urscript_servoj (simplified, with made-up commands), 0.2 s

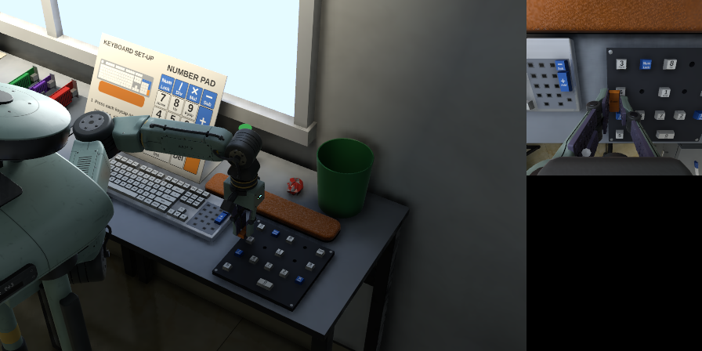R joints -49 93 81 118 -97 -96 -79, 648 -74 859, 1 0 -100, 18 -98 0, 16. Torso joints 619. Base. Camera -333 -977 2169, 57 50 -65, 66 -75 1
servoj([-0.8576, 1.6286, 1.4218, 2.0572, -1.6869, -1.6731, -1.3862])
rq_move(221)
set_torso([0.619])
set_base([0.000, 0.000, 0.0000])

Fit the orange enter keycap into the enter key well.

servoj([-0.9910, 1.6241, 1.4084, 2.1162, -1.7002, -1.6851, -1.3126])
rq_move(230)
set_torso([0.617])
set_base([0.000, 0.000, -0.0002])
